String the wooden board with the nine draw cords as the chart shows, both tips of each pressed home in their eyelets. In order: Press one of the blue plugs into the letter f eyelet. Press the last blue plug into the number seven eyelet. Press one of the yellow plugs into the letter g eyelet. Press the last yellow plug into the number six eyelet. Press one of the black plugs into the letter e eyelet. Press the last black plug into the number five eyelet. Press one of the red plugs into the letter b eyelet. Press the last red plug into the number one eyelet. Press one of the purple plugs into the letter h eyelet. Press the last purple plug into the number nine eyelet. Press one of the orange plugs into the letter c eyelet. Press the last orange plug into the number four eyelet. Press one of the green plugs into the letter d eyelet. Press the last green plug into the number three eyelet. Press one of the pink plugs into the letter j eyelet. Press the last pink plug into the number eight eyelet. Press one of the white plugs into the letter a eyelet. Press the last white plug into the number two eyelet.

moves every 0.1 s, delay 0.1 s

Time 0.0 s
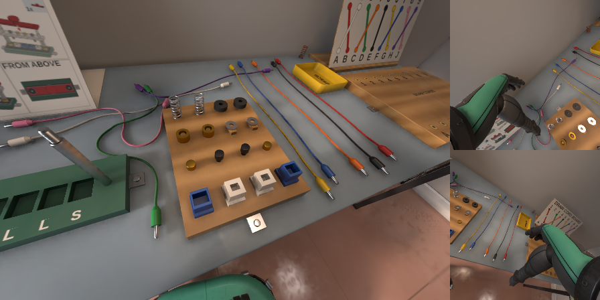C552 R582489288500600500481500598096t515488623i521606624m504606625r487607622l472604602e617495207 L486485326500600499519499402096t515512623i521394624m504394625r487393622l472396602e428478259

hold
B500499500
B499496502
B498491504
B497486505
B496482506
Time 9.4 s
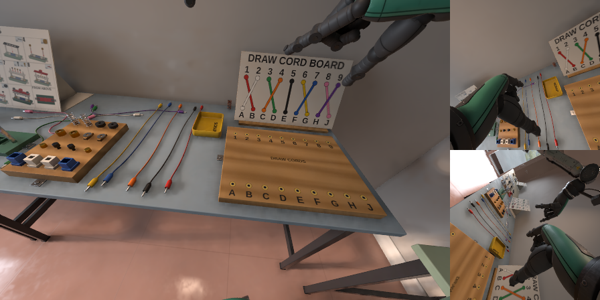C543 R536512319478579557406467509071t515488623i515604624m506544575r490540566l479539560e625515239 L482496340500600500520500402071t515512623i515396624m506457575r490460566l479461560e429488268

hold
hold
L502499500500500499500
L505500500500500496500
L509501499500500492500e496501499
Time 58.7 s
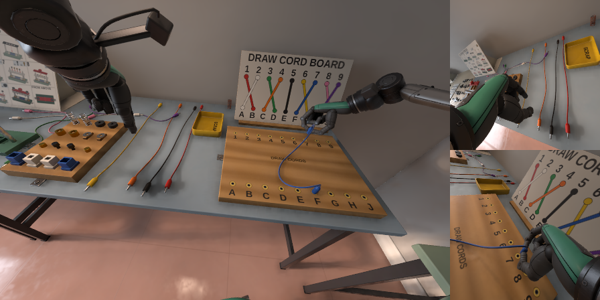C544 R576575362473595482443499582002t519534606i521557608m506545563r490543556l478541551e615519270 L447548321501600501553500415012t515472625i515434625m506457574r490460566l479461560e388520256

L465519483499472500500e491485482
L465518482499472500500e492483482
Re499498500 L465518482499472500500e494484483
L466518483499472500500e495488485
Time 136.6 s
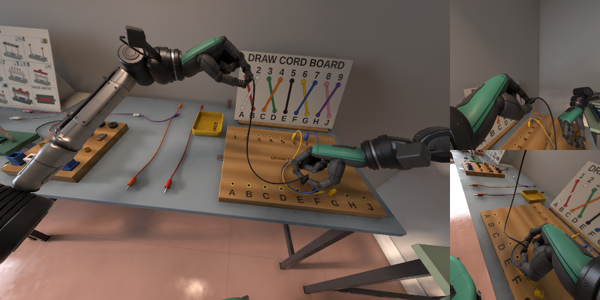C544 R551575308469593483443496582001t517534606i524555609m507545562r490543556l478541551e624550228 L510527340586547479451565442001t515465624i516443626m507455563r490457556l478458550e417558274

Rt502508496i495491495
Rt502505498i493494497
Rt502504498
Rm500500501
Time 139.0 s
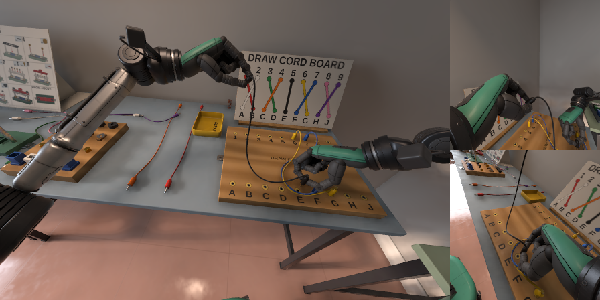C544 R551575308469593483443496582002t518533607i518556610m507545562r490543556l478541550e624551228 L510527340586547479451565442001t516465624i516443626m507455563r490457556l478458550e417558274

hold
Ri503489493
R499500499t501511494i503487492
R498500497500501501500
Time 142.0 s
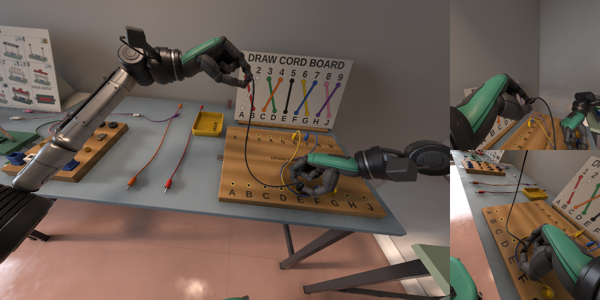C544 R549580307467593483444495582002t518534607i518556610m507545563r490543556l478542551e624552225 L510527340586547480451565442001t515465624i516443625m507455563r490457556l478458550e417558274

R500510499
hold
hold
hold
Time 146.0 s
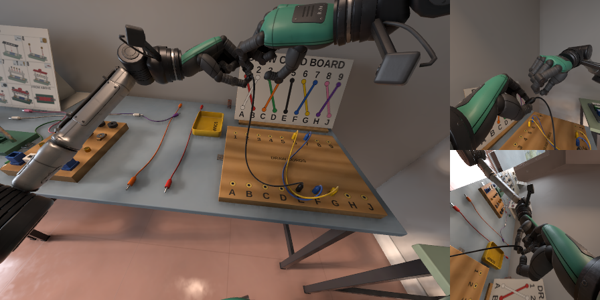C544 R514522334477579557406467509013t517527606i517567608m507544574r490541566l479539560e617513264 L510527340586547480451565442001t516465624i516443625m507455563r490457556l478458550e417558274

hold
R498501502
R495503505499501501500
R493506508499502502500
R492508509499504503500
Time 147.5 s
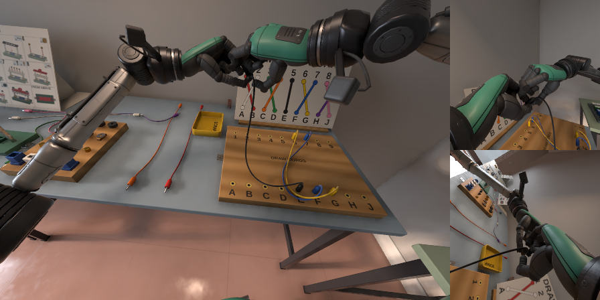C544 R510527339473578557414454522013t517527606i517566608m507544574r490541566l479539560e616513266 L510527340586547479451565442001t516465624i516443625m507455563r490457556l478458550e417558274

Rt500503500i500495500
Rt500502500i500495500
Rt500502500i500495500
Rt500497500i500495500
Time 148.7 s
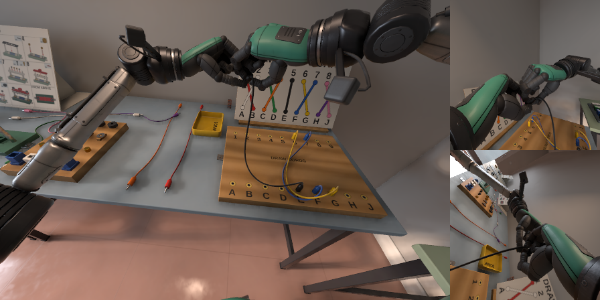C544 R510527340473578557414454521002t518533606i519557608m506544571r490541563l479539556e616513266 L510527340586547479451565442001t516465624i516443625m507455563r490457556l478458550e417558274

Rm500500497r500500497l500500498
hold
Ri501490494m500500497r500501497l500500498
Lt501490497i501508497
Rm500500497r500501498l500501498 Lt500497499i500503499
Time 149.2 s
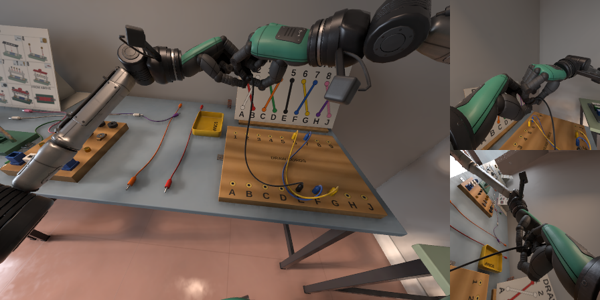C544 R510527340473578557414454522002t518534606i520557608m506544567r490541559l479539553e616513266 L510527340586547479451565442001t516466624i516443625m507455563r490457556l478458550e417558274

Lt500501500i500499500
Rm500501497r499501499l500501499 Lt500501500i500499500
Lt500501500i500498500
Lt500502500i500497500
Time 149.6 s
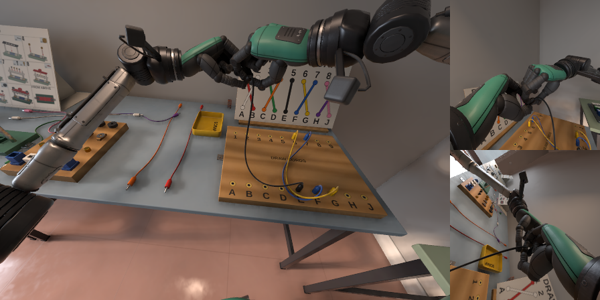C544 R510527340473578557414454522002t518534606i520557608m506545564r490542557l478540551e616513266 L510527340586547479451565442004t515468625i516442625m507455563r490457556l478458550e417558274

Lt500505500i499494500m500500502r500501501l500501501
Li499494500m500499504r500500503l501503503
Lt500502500m500501506r500501505l500501504
Lm499501503r500503505l501501503
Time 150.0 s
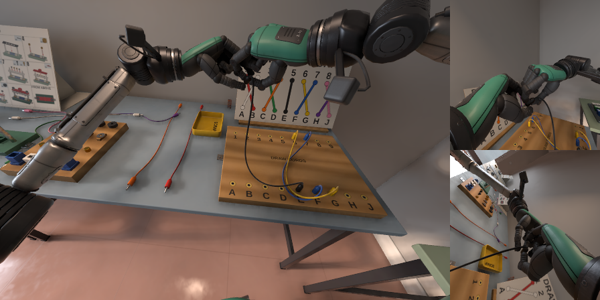C544 R510527340473578557414454522002t518534606i520556608m506545562r490542557l478541551e616513266 L510527340586547479451565442011t515472625i515436625m507455565r490457557l478460552e417558274

Lm499502505r500502505l501500505
Lm500501505r500501505
Lm500500505r500500502l500500504
L500500501m500500502r500500502
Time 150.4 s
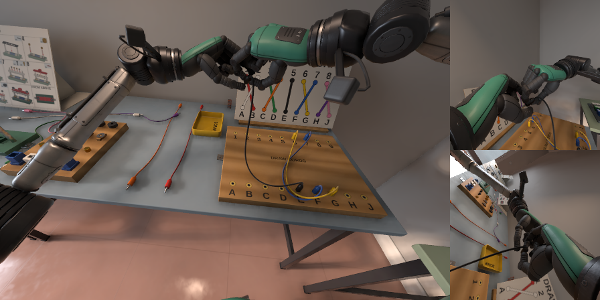C544 R510527340473578557414454522002t518534606i520556608m506545562r490542557l478541551e616513266 L510527340586547479451565442011t515472625i515434625m506457571r490460564l479461557e417558274

L499502502m500500501
L499505507
L498509513
Rt501507497r500501499l500501500 L494510517
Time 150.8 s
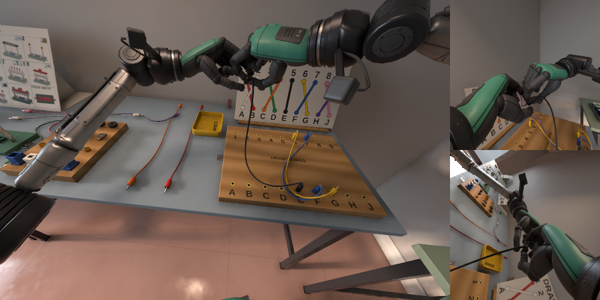C544 R510527340473578557414454522002t518534606i520556608m506545562r490542557l478541551e616513266 L510528342586547480451565442011t515472625i515434625m507457574r490460566l478461560e418558274

L490509518
L488504514e503493503
L489500509e500493502
L493498504e499496501
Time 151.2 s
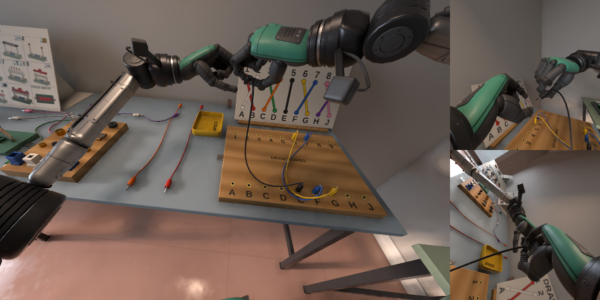C544 R510527340473578557414454522002t518534606i520557608m506545562r490543556l478542551e616513265 L506532349586547479451565442011t515472625i515434625m507457574r490460566l478461560e421557275

hold
hold
hold
hold
L495497501
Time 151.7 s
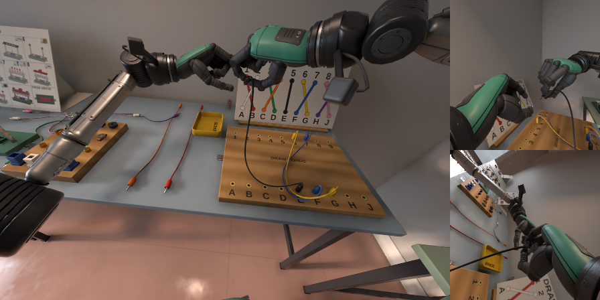C544 R510527340473578557414454522002t518534606i520557609m506545562r490543556l478542551e616513266 L504531350586547480451565442011t515472625i515434625m507457574r490460566l478461560e421556276

R501500500t502508496 L490494502
R504503502497502500500 L484492502500498502500
R509508505493504500500 L481492500498495505500
R517514509489506501500 L481494495497491509500
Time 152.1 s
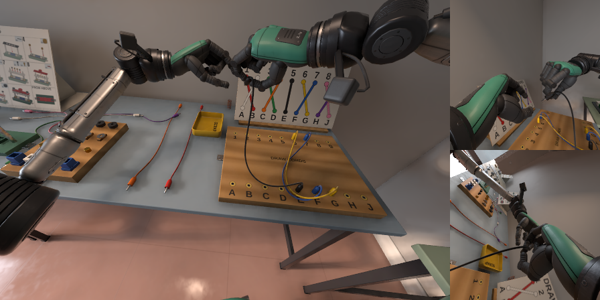C544 R511528340473579556414454523002t519534606i520557609m506545562r490543556l478542551e616514265 L500529351586548480451565442011t515472625i515434625m507457574r490460566l478461560e419554276

R525520513484508502500 L484498491495487512500
R530525517480510502500 L488502488494484515500
R533528519478511501500 L491505486493482517500e462471483
R535529520478512501500 L493506484493482518500
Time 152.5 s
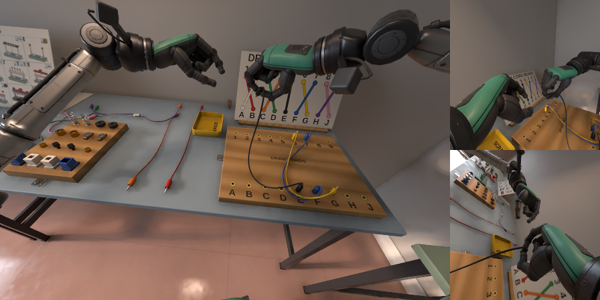C544 R521536345477589539419460543002t519534606i520557609m506545562r490543556l478542551e617516265 L493529348579561492452552429011t515472625i515434625m507457574r490460566l478461560e406549270

R535530520478512502500 L493506484492482518500
R535530519478512502500 L493506485492481518500
R535530519478512501500 L493506486492481518500
R534530519478511501500e493502513 L493506486493481518500
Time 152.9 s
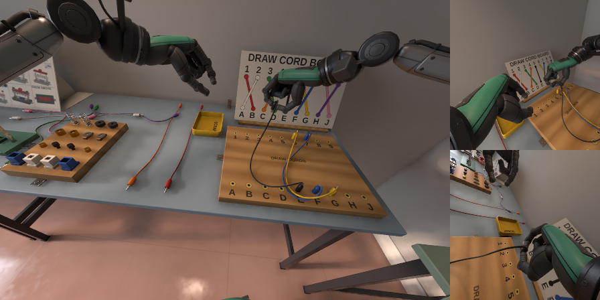C544 R536550353479597511430477567002t519534606i520557609m506545562r490543556l478542551e616517267 L489533342560580503464531412011t515472625i515434625m507457574r490460566l478461560e395534264

R532529518481510501500 L494506486493481518500
R527529515485508501500 L494507487492481518500
R521528512490505500500 L494507487492481518500
R515527509495503500500 L494507486492481518500
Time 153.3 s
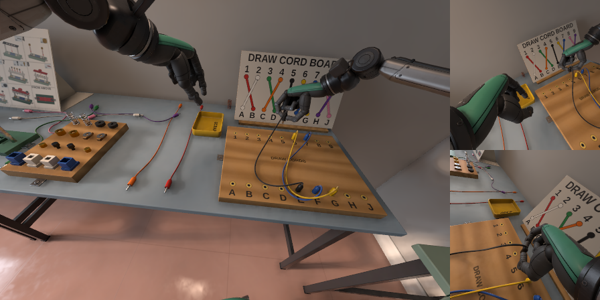C544 R550563360477596486441497580002t519534606i520557609m506545562r490543556l478542551e613518272 L485536336535593508485514402011t515472625i515434625m507457574r490460566l478461560e396523264

R510524507 L494508486492481518500
R507519504 L493509486493480516500
R505513503 L493511486494479513500e519482508
R502507501 L492513485495477508500e516486506
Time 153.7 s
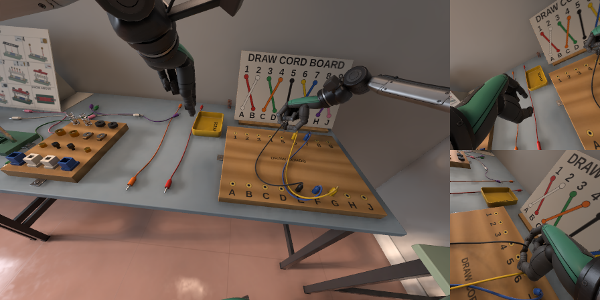C544 R554573363476595482443501582002t519534606i520557609m506545562r490543556l478542551e611520275 L480540330509600504513503401011t515472625i515434625m507457574r490460566l478461560e403514268

Rt499510495i500489494 L491515484496475504500e512492505
L490517484497475502500e509489502
L489519483498474501500e508484498
L489518483499473500500e509481497
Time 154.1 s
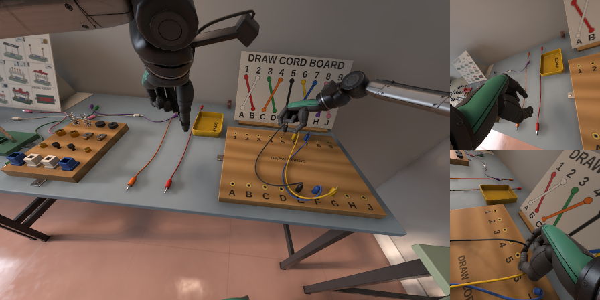C544 R555575363476595482443501582002t518534606i518557609m506545562r490543556l478542551e612520275 L476547324501600501547500412011t515472625i515434625m507457574r490460566l478461560e408508270

L490516484499473500500e511478496
L489517483499474500500e512479496
L489517483499474500500e511482496
R500500500 L489517484499473500500e512482496
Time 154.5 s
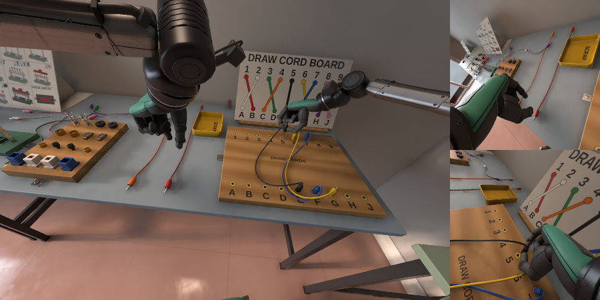C544 R555575363476595482443501582002t517534606i518557609m506545562r490543556l478542551e611520275 L471554317500600500578500438011t515472625i515434625m507457574r490460566l478461560e412500268

L489517485499473500500e513484497
L490517485499475500500e513484496
L491518485499477500500e513485496
L492518489500482500500e511490498
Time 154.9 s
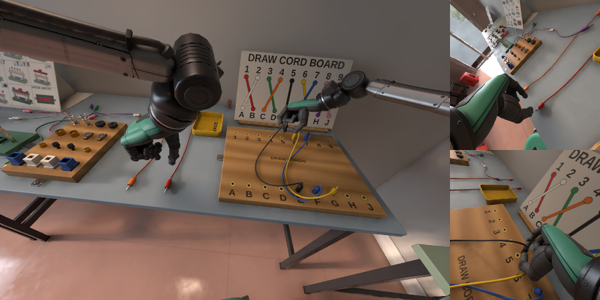C544 R555575363476595482443501582002t517534606i518557609m506545562r490543556l478542551e612520275 L466562310500600500596500473011t515472625i515434625m507457574r490460566l478461560e417492266

L494517493500487500500e507497501
L497514496499493500500
L499509498
L500504499
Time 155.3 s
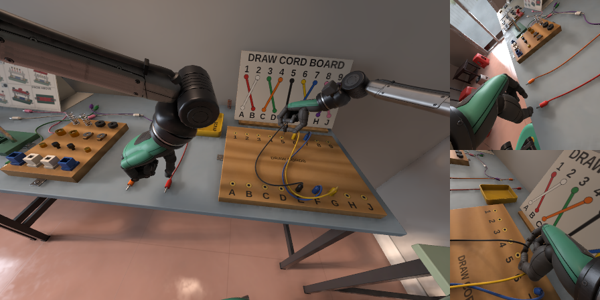C544 R555575363476595482443501582002t517534606i518557609m506545562r490543556l478542551e612520275 L463569306500600500600500493011t515472625i515434625m507457574r490460566l478461560e420490266

L500501499500500500500
L500500500
hold
hold
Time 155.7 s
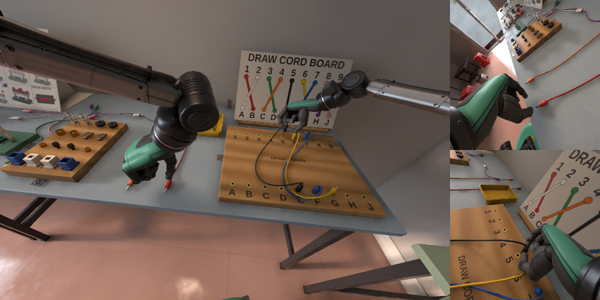C544 R555575363476595482443501582002t517534606i518557609m506545562r490543556l478542551e612520275 L463571306500600500600500494011t515472625i515434625m507457574r490460566l478461560e420491267

hold
R499500498501500502500t502511495i503488493
R498501496501500504500t502511494i503487492
R498502496501500505500
R498503497501500504500t502512494
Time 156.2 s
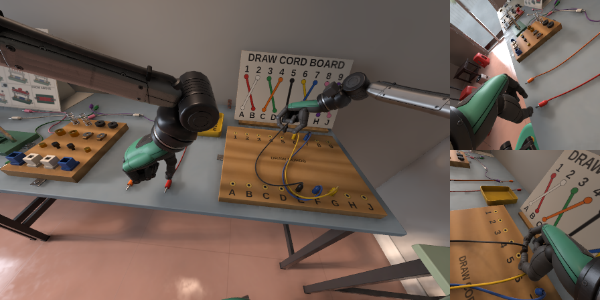C544 R555576363473595483443498582002t517534606i521556609m506545562r490543556l478542551e612521274 L463571306500600500600500493011t515472625i515434625m507457574r490460566l478461560e421491267

R498503499
R499504499t501509496i502490495
R500504499t500506497i501493496
R500504500
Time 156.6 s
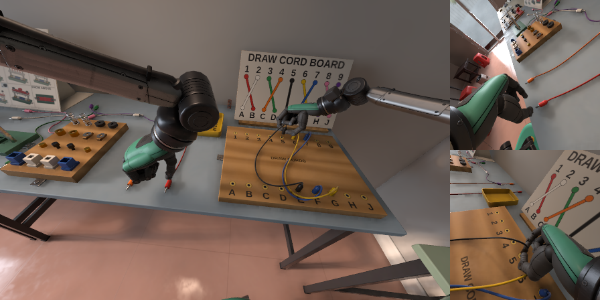C544 R554577362470594484443496582002t517534607i518556609m506545562r490543556l478542551e613522273 L463571306500600500600500493011t515472625i515434625m507457574r490460566l478461560e420491267

R500504500
R500504500
hold
Rt501506497i502492496
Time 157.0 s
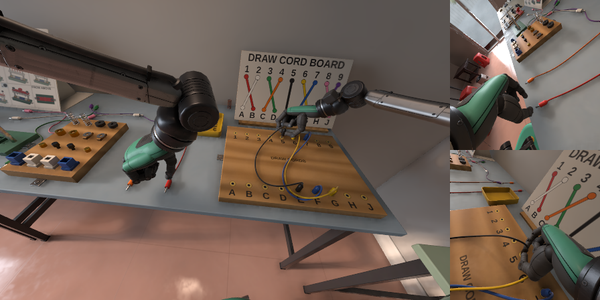C544 R554579362470594484443496582002t517534606i518557609m506545562r490543556l478542551e613523274 L463571306500600500600500493011t515472625i515434625m507457574r490460566l478461560e420491267

Rt501507497i502491496
Rt501509496i502490495
Rt501512495i502487493m500500501
R500502499t502518490i503482488r500500501
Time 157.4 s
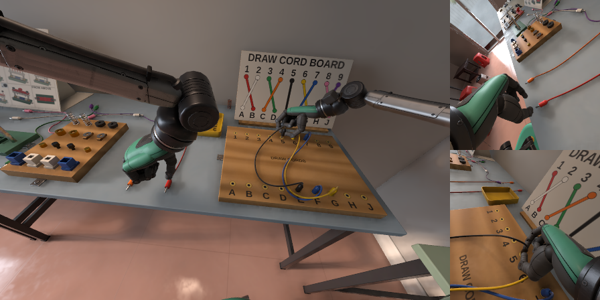C544 R554579362470594484443496582002t517534606i519557609m506545562r490543556l478542551e613523274 L463571306500600500600500493011t515472625i515434625m507457574r490460566l478461560e420491267

R500504499t503521487i505479485
R500507500r500500499
R500509500r500500499
R501509500
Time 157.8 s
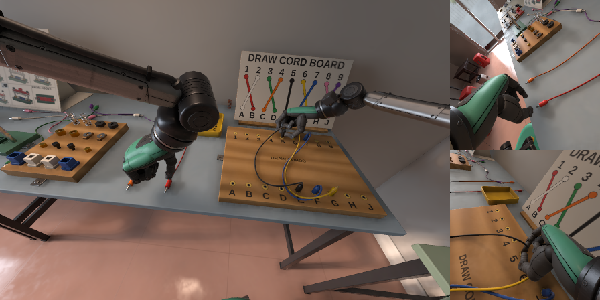C544 R554580362470594484443496582002t517534606i518557609m506545563r490543556l478542551e613523274 L463571306500600500600500493011t515472625i515434625m507457574r490460566l478461560e421491267

R501511499
R500511499
R500511499
hold
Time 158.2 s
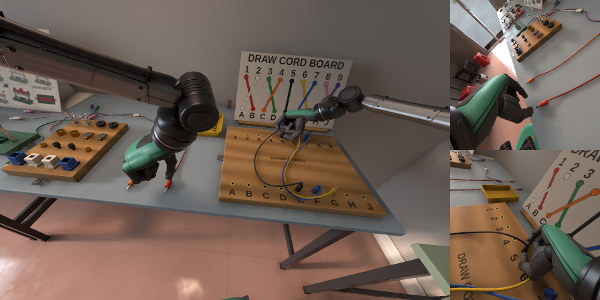C543 R554582363470594485443495582002t518534606i518557609m506545563r490543556l478542551e613523275 L463571306500600500600500493011t515472625i515434625m507457574r490460566l478461560e421491267

hold
hold
R500506500t502519489i504481487r500500501 L500507503
R500505500t501510495i502492493m500499504r500498503l500500502 L500515505
R500503500t500498500i500505498m500498508r500499505l501497505 L501523507
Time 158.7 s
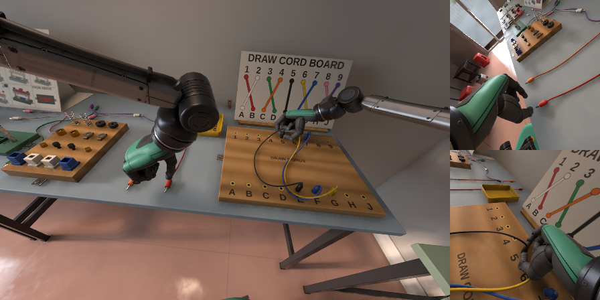C543 R554582363470594485443495582002t518534606i518557609m506545563r490543556l478542551e613523275 L463572306500600500600500493011t515472625i515434625m507457574r490460566l478461560e421492268

R500502500t500494500i499510499m500501507r500499505l501497506 L501527508
R500500500t499492501i498511500m500500503l501498505 L500524505
R501498500t500493501m500500504r500500502l500500504 L500518502
R502496501t500498500i500502500r500500502l500500502 L500512500
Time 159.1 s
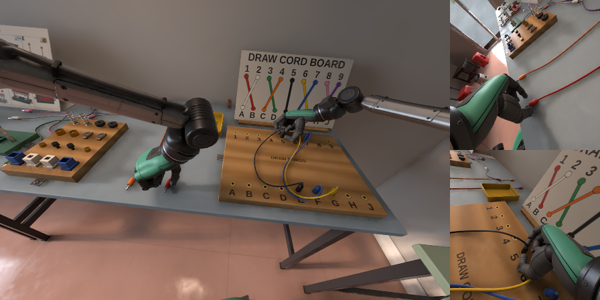C544 R554582362470594484443496582012t518529606i518566607m506545571r490541562l479539557e613523274 L463582309500600499600500493011t515472625i515434625m507457574r490460566l478461560e422497271

R504494502i500499500r500500502 L500508500e504501502
R507489505r500500502 L500504500
R510483507
R511480508r500499501
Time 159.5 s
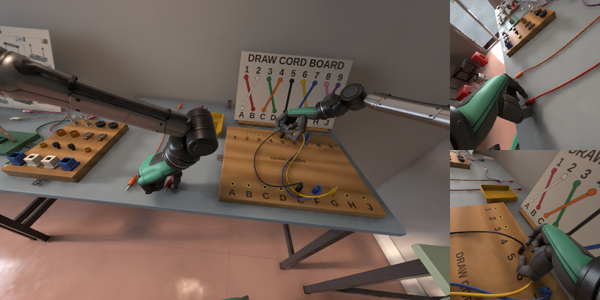C543 R556580364470594484443496582014t518526606i517567607m506544574r490541564l478539559e613523275 L463586309500600500600500493011t515472624i515434625m507457574r490460566l478461560e424498273

R511478508r500499501
R509482507
R505488505
R502494503 Lt501501500
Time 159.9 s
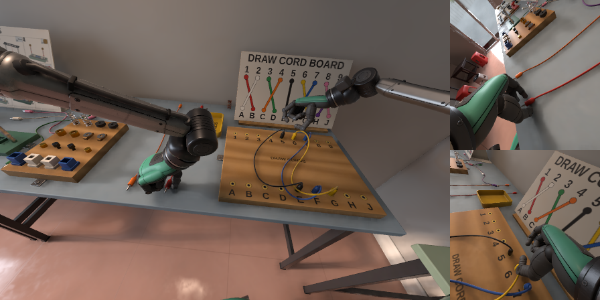C543 R560571367470594484443496582014t518527606i517567607m506544574r490540566l478539559e612521275 L463586309500600500600500493011t515472624i515434625m507457574r490460566l478461560e424498273

R501498501 Li500500501
hold
Lt500498500i500502500
Lt500495500i501506500
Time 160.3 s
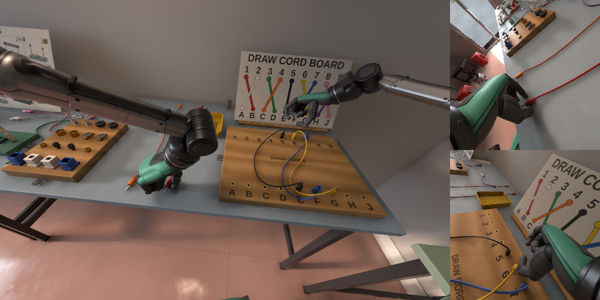C543 R561570367470594484443496582014t518527606i517567607m506544574r490540566l478539559e611520276 L463585309500600500600500493011t515472624i515435626m507457574r490460566l478461560e424498273

hold
Lt500495500i501506500
Lt500496500i501508499
Lt500496500i501509499
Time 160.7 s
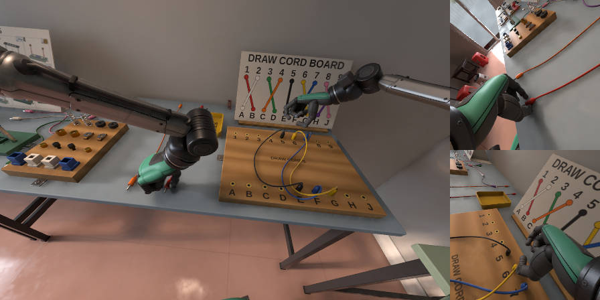C543 R561570367470594484443496582014t518527606i517567607m506544574r490540566l478539559e611520276 L463585309499600500600501494005t515467624i515437626m507457574r490460566l478461560e424498273

Lt500496500i501509499
Lt500498499i501505498
Lt500494498i501509497m500500499r500500499l500500499
Lt500490496i502513495m500500497r500500497l501500497
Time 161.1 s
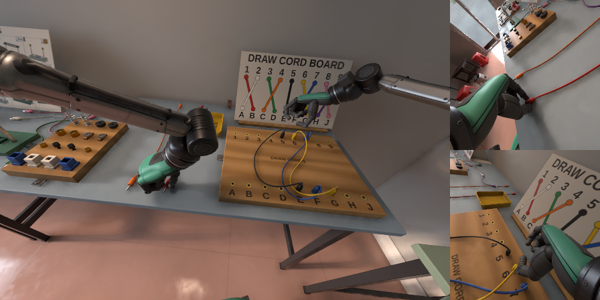C543 R561570367470594484443496582014t518527606i517567607m506544574r490540566l478539559e611520276 L463585309499600500600501494001t515465625i515440627m507457574r490460566l478461560e424498273

Lt501489496i502513495
Lm500500497r500500497l501499497
Lt501489497i502513496m500500497r500500497
Lm500500497l500500498
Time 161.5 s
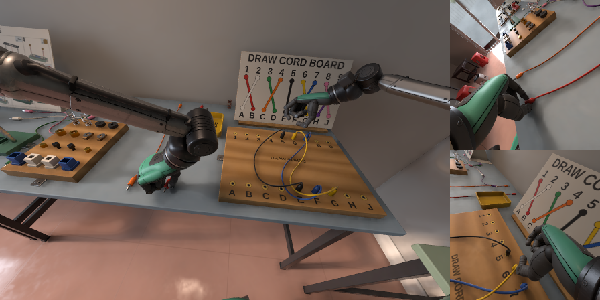C543 R561570367470594484443496582014t518527606i517567607m506544574r490540566l478539559e611520276 L463586309499600500600501494000t515464624i516442625m507457571r490460563l479460556e424498273

Lm500500497r500500497l500500498
R499499500
R495496497502499500500 L501500499m500500497r500499497l500499498
R490490492505497499500 L500495499499501499500
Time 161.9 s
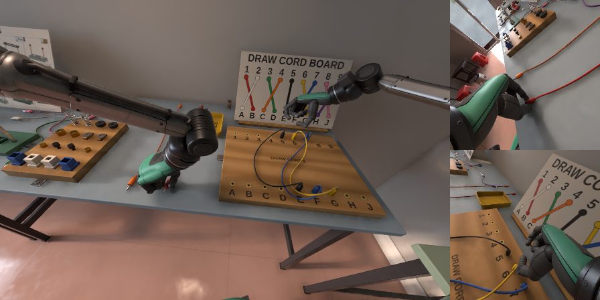C543 R561570367470594484443496582014t518527606i517567607m506544574r490540566l478539559e611520276 L463585309499600500600501493000t515464624i516442626m507457567r490460559l479460554e424498273

R483482485508494498500 L498487499500503499500i502512496m500500497r500499498l500499498
R475474480512492497500 L496479500500506500500
R470469475514491497500 L491474500500512500500
R468467473515490497500 L486472500500519500500m500499499r499499499
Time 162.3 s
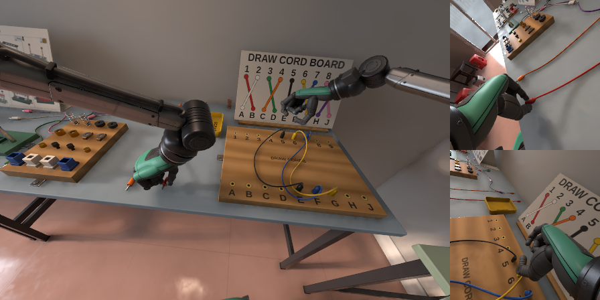C544 R554562362474596494436488576014t518527606i517567607m506544574r490540566l478539559e615520270 L462580309500600500599500489000t515465624i516442626m507456564r490459557l478459552e421495270

R466466473515489496500 L482470501500525500500e470484472
R466466473515489496500 L478469502500530500500e464487466
R466467472516489496500 L477469502501532500500e458495462
R466467472516489497500 L477469501501532500500e452511463
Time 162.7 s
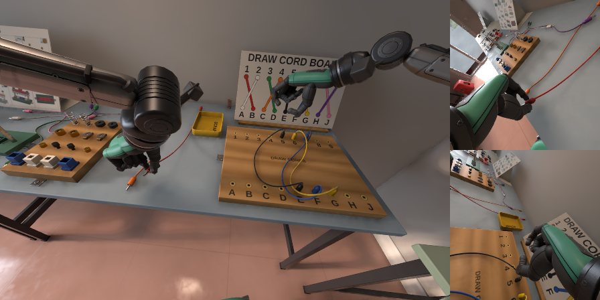C544 R540548351479597513425476561014t518527606i517567607m506544574r490540566l478539559e618519264 L455568310500600499589499454001t515465624i516442626m507455563r490458556l478459551e408489258

R467467472515489497500 L477470501500532501500e452519462
R467466473515489496500 L476470502500533501500e456527462
R467467473515489496500 L476469502501533500500
R467467473515489497500 L476469502501532499500t502488496r500499499
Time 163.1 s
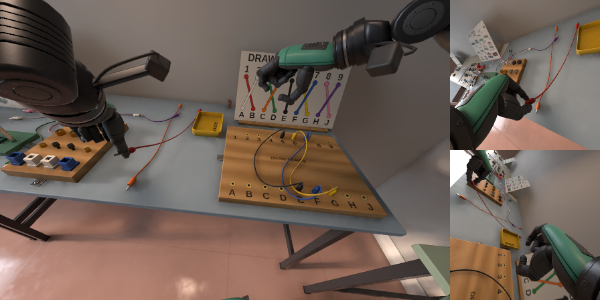C544 R526533339481593533414468541014t518527606i517567607m506544574r490540566l478539559e618517263 L445554311500600500557499418001t515465624i516442626m507455563r490458556l478459551e388496242

R467468473515489497500 L477470501503530496500
R469469474515490497500e493485505 L477472501505528492500
R474474478513491497500e493488506 L476473501507526486500
R480480484510493497500 L476474501508525482500
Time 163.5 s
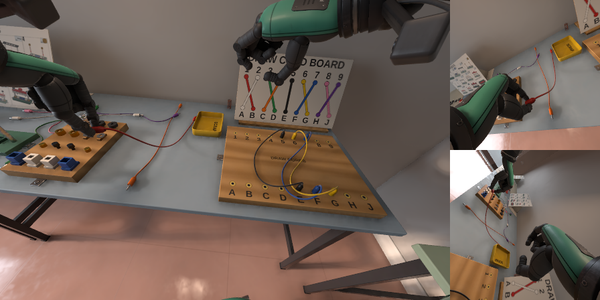C544 R511519328479584550408466519014t518527606i517567607m506544574r490540566l478539559e616510264 L435541311508600503515501401001t516464624i516442626m507455563r490457556l478459551e376509225

R488489490505496499500 L477476501509524479500
R495494496502498500500 L477476501509523478500
R499498499 L477476502509523478500
L478476503509524478500
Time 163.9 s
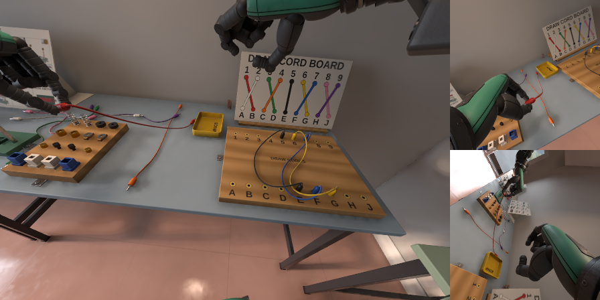C543 R506513323478579557406467509014t518527606i517567607m506544574r490540566l478539559e614507266 L426530312539592507481515403001t516464624i516442626m507455563r490457556l478459551e372521213

L478476503509524478500
L479478503508523478500
L484483502506518483500
L490488502505513488500
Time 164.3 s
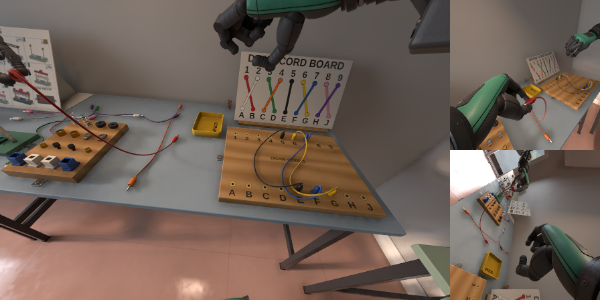C543 R505513323477579557406467509014t518527606i517567607m506544574r490540566l478539559e614507266 L417519313568574500459538417001t516464624i516442626m507455563r490457556l478459551e372522216

Re500500500 L493489501504510490500e501506518
Re500501500 L493490501503510491500e502516521
L491491502503510491500e503520527
L489488503504513488500e507523533
